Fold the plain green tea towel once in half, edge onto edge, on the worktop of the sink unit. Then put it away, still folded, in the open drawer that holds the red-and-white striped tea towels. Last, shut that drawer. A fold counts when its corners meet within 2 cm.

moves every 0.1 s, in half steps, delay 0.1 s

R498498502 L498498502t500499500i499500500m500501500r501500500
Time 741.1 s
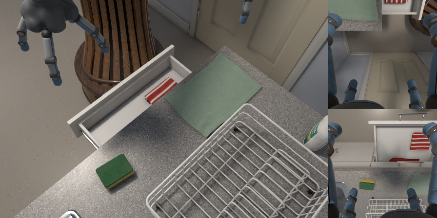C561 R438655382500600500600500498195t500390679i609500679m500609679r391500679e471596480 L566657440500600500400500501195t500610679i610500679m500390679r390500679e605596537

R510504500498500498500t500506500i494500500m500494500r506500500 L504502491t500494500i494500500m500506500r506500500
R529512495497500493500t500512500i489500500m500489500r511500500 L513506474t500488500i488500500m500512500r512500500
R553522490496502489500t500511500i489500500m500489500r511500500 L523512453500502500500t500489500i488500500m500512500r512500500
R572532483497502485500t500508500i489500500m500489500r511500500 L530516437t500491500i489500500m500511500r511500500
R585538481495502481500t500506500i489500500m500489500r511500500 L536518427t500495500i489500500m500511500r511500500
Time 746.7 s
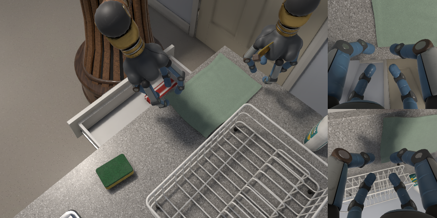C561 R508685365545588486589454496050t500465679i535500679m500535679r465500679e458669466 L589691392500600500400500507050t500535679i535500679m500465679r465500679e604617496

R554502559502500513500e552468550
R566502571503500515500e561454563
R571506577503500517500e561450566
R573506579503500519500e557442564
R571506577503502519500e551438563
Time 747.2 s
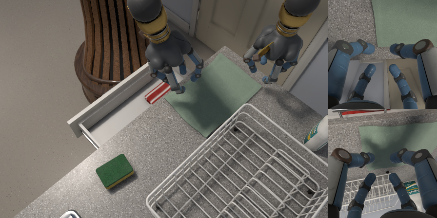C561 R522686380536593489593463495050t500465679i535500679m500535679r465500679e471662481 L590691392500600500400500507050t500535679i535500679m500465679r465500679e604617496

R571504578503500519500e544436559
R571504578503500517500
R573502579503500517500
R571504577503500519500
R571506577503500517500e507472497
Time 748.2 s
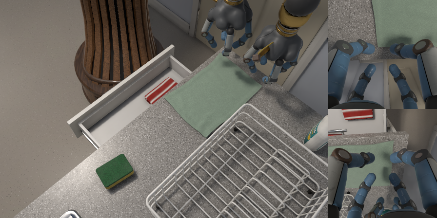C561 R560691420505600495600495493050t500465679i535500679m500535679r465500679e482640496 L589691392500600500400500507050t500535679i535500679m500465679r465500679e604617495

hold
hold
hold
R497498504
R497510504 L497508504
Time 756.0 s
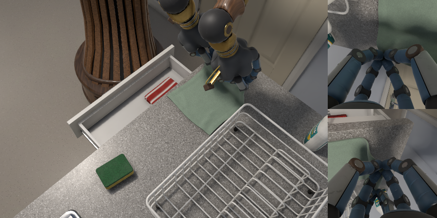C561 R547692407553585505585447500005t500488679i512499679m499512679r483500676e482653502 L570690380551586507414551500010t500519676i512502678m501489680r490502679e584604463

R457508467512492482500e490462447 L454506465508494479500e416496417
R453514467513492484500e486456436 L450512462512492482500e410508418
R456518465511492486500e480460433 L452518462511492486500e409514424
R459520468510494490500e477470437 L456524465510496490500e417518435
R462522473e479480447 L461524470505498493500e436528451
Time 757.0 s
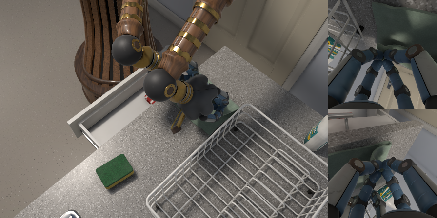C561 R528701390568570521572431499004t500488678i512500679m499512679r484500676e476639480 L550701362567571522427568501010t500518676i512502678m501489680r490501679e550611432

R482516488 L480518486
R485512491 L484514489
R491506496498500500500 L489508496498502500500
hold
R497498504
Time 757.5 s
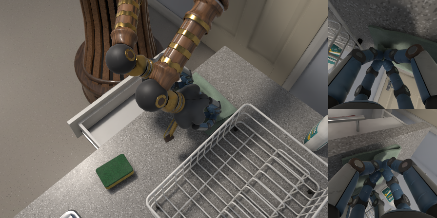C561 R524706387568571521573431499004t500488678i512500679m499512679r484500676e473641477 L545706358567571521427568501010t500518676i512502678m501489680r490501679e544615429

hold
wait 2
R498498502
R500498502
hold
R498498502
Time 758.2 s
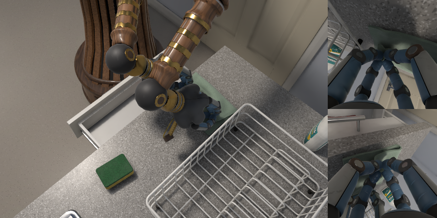C561 R524706387567571521573431499004t500488678i512500679m499512679r484500676e473641477 L545706358567571521427568501010t500518676i512502678m501489680r490501679e545615429

L499498504500498500500
hold
R496498501 L498498500500500500500
R491498496e490494478 L497498493
R487498493e488492475 L497498493
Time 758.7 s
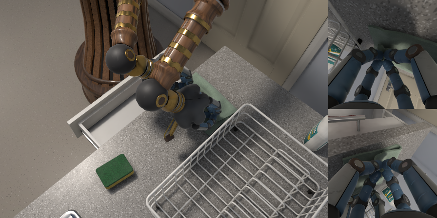C561 R524706386567571521573431499004t500488678i512500679m499512679r484500676e473641476 L546706358567572521427568501010t500518676i512502678m501489680r490501679e545615429

hold
R496496501
L500496502
hold
hold
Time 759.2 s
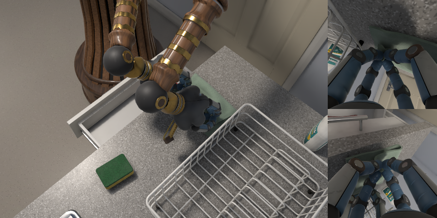C561 R523706385567571521573431499004t500488678i512500679m499512679r484500676e473640475 L545706357567572521427568501010t500518676i512502678m501489680r490501679e544615428

Rm501467476
Rt500516490i476500484m501475483r519500489 Lt500489494i477498484m499525482r524499482
Rt500502496i494500494m501493493r506500497 Lt500496499i494498494m499506492r506499493
Rt500492500i508500500m501507499r496500503 Lt500502503i507498500m499492499r491499499
Rt500491500i510501500m501510499r495500503 Lt500504503i510498501m499490499r488499500
Rt500492501i509501500m501509500r494501503 Lt500504503i510498502m500490500r488499501
Rt500496501i505500501m500506501 Lm500494500r493500501
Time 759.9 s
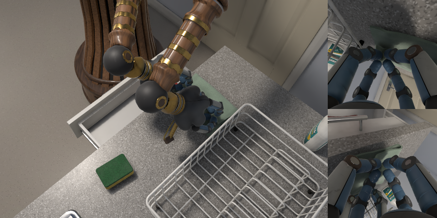C561 R523706385567571521573431499016t500481678i518500678m500517678r481500678e473640475 L545706357567572521427568501017t500520678i517501677m500483678r484500678e544615428

Ri501500501m500502501r499500501 Li501500501m500498501r498500501
Rt500501500m500499500 Lm500501501
Ri499500500m500499500r501500500 Lt500500499i499500500r501500500
hold
Lr501500500
hold
R497496504t500498500i502500500m500502500r498500500 L497496504t500502500i503500500m500497500r498500500
R484486507t500492500i507500500m500507500r492500500 L492486500t500508500i508500500m500492500r492500500
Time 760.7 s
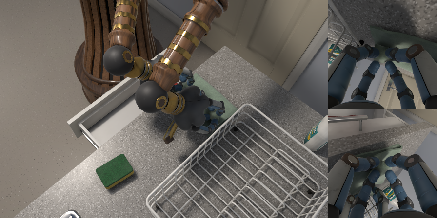C561 R523706385567571521573431499024t500478679i522500679m500522679r478500679e473640475 L545706357567572521427568501024t500522679i522500679m500478679r478500679e544616428

R469470512t500487500i512500500m500513500r487500500e503474496 L484472497t500512500i512500500m500487500r488500500
R458460517i511500500m500511500e506456503 L478464498
R452454519e504460501 L476462499
R446452514499500504500e501452496 L476460499500500502500i503500500r497500500
R442452507500500510500e496436491 L476460499e491498496
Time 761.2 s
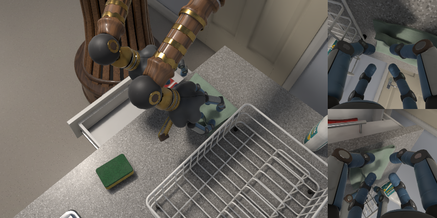C561 R513697388568571520572431499049t500465679i534500679m500534679r466500679e475632478 L541698356566572521426568501049t500534679i534500679m500466679r466500679e542612428

R433448501499500516500e492428488 L482466501498502510500e503484505
R420444495496502522500e488424488 L487476504496504520500e522476514
R412442492496502524500e484426487 L488476508494504523500e534484517
R408446491496502524500e482436486 L488476510494502523500
R405456488496502522500e483462483 L488476510494504523500
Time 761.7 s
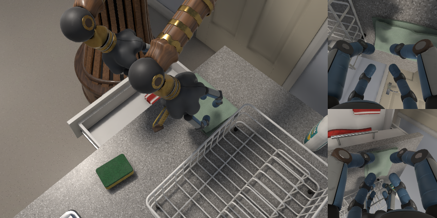C561 R495685387558580516581441499050t500465679i535500679m500535679r465500679e474612478 L537691356558580517419558501050t500534679i535500679m500465679r465500679e546606431

R401464485496502520500e480468478 L486478508496504524500
R397476487497502518500e476466475 L486476508495504526500
R397482487497502516500e477480471 L486478510493504525500
R394488488497502516500 L490480512494504523500
R396490489497502516500 L490484512496504524500
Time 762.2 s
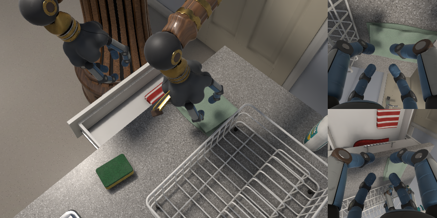C561 R465676383544589511590456499050t500465679i535500679m500535679r465500679e470601474 L532685358537592510407537502050t500534679i535500679m500465679r465500679e558602439

R397490487497502516500 L489486514495504526500
R397490487497502516500 L489490516495504526500
R394490488497502514500 L492496519496502524500
R396490489497502514500 L494502521496502524500
R398490489497502514500 L494504519496504522500
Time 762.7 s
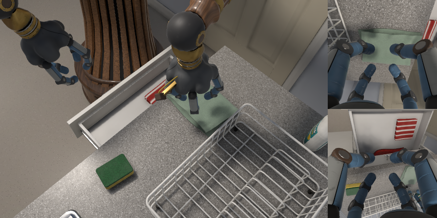C561 R437674379532594508595468498050t500465679i535500679m500535679r465500679e465602466 L530684361516599504401516504050t500534679i535500679m500465679r465500679e570603448

R403490488497502514500 L495504517494504519500
R420492491498502510500 L495502515495502517500
R442494495499502508500 L497500514497502514500
R468496498499500506500
L499498504500500502500
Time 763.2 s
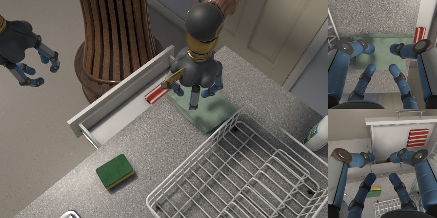C561 R416672376523597506597477497050t500465679i535500679m500535679r465500679e458602459 L528685365500600500400500507050t500534679i535500679m500465679r465500679e579607456

hold
L497498504
hold
hold
L503520505
L509542506
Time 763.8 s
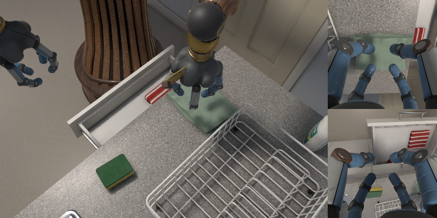C561 R416673376522597506597478497050t500465679i535500679m500535679r465500679e458603458 L528685365500600500400500506050t500534679i535500679m500465679r465500679e580608456

L513558508
L514562511
L513560508
L509552508500500500500
L507542507
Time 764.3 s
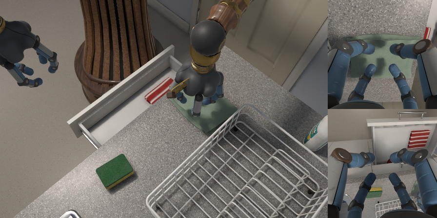C561 R416673376522597506597478497050t500465679i535500679m500535679r465500679e458603458 L532700366500600500400500507050t500534679i535500679m500465679r465500679e582616457

L501532504
L500528502
L498524502
L498512502
L497502504
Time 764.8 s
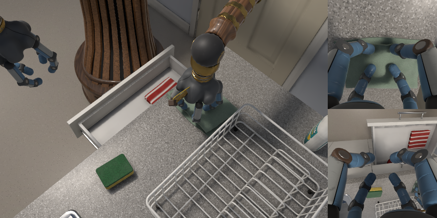C561 R416673376522597506597478497050t500465679i535500679m500535679r465500679e458603458 L533710367500600500400500506050t500534679i535500679m500465679r465500679e582621457

hold
hold
Lt500498500i498500500m500503500r502500500
L498502502t500496500i496500500m500505500r505500500
Li496500500m500505500
Lt500496500i496500500m500505500r505500500
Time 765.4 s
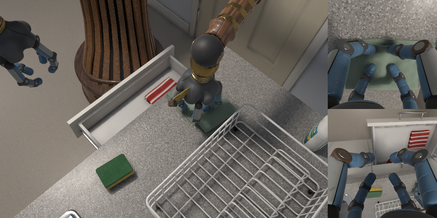C561 R416673376522597506597478497050t500465679i535500679m500535679r465500679e458603458 L533711367500600500400500507044t500532678i532500679m500468679r468500679e583621457

L497504504t500496500i496500500m500505500r505500500
Lt500496500i496500500m500505500r505500500
Lt500496500i496500500m500505500r505500500
Lt500496500i496500500m500505500r505500500
L500504502t500496500i496500500m500505500r505500500
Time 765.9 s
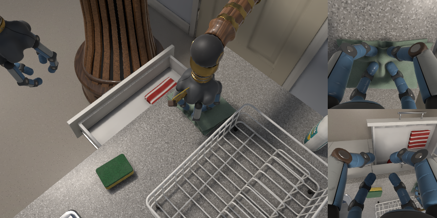C561 R416673376522597506597478497050t500465679i535500679m500535679r465500679e458603458 L533711367500600500400500507031t500526678i527500679m500475679r475500679e583621457

Lt500496501i496500501m500505500r505500500
Lt500496501i496500501m500505500r506500500
Lt500496500i495500500m500505500r506500500
Lt500494499i494500499m500506499r507500499
Lt500494500i494500500m500506500r508500499
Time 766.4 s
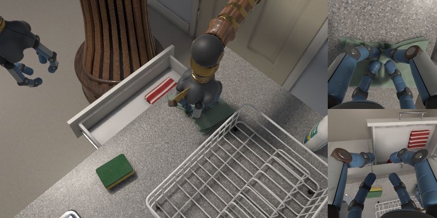C561 R416673376522597506597478497050t500465679i535500679m500535679r465500679e458603458 L533711367500600500400500506020t500520679i522500679m500480680r480500680e583621457

Li494500499m500507499r503500498
Lt500498499i497500498m500504498r505500497
L497506504t500489494i484500492m500517491r518500491
L497504504t500481489i473500484m501527483r530500483
Lt500477486i466500478m501534477r537500476
Lm500533477
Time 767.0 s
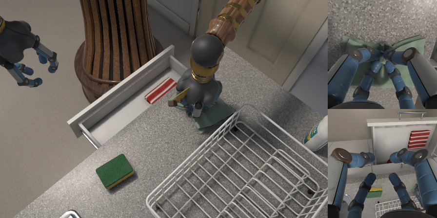C561 R416673376522597506597478497050t500465679i535500679m500535679r465500679e458603458 L533711367500600500400500507011t500515679i517500679m500484679r483500680e582621457

hold
L497504504
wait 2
L501476504
L504452509
L506430511
L508416512
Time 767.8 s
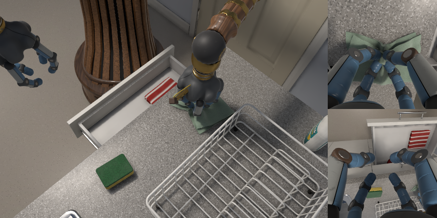C561 R416673375522597506597478497050t500465679i535500679m500535679r465500679e458603458 L534706368500600500400500506009t500514678i516500678m500486679r484500679e583619458

L508408514
L503410515
L486414518
L469422525
L443442532
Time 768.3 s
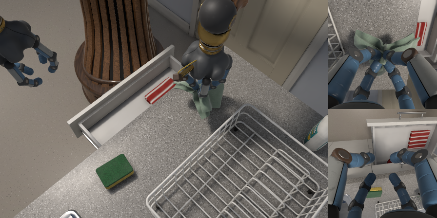C561 R416672376522597506597478497050t500465679i535500679m500535679r465500679e458603458 L534683371500600500400500507008t500514678i516500678m500486679r484500679e585606463

L420462538500498500500
L403482539
L399492540502498500500
L397498540502498500500
L399498540500498502500
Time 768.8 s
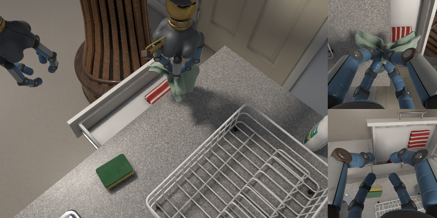C561 R416672376522597506597478497050t500465679i535500679m500535679r465500679e458603458 L516674379500600499400500506008t500514678i516500678m500486679r484500679e580598460

L399500540500496502500
L401504540
L405524537502498500500
L416548533
L443574524
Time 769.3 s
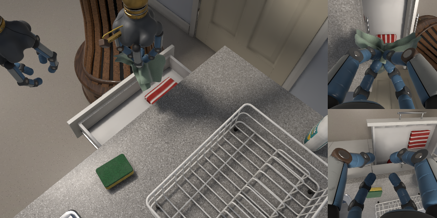C561 R416672376522597506597478497050t500465679i535500679m500535679r465500679e458603458 L488675390500600499400500503008t500514678i516500678m500486679r484500679e570596450

L469592512
L487602506
L497604504
L500604502
L500604500
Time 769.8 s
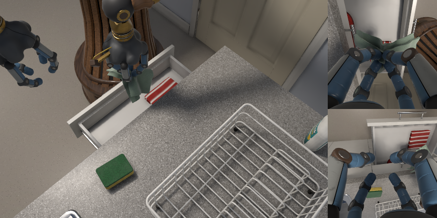C561 R416673376522597506597478497050t500465679i535500679m500535679r465500679e458603458 L478699393500600501400500502008t500514678i516500678m500486679r484500679e566609443

L500604502
L500604502
L500604500
L500604500
L500602500
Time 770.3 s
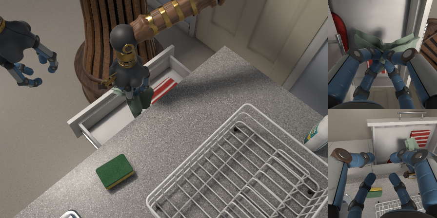C561 R416673376522597506597478497050t500465679i535500679m500535679r465500679e458603458 L478732393500600501400500503008t500514678i516500678m500486679r484500679e564626440

L496598499
L493584495e481566494
L490570490e479556494
L482560486
L479558482
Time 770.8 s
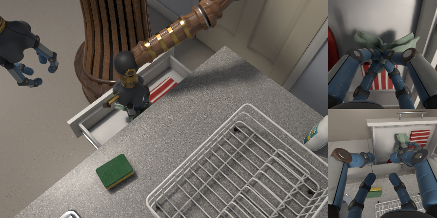C561 R416673376522597506597478497050t500465679i535500679m500535679r465500679e458603458 L477757391500600501400500502008t500514678i516500678m500486679r484500679e559643438

L475556479
L473554479
L475548481
L477542479
L479534482
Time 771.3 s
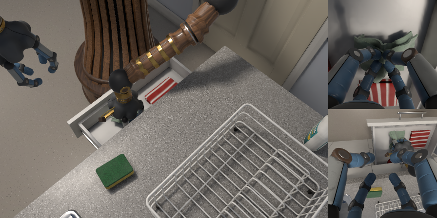C561 R416673376522597506597478497050t500465679i535500679m500535679r465500679e458603459 L471772386500600501400500502008t500514678i516500678m500486679r484500679e549653434

L481526484
L481522484
L479520484
L481520484
L482518486
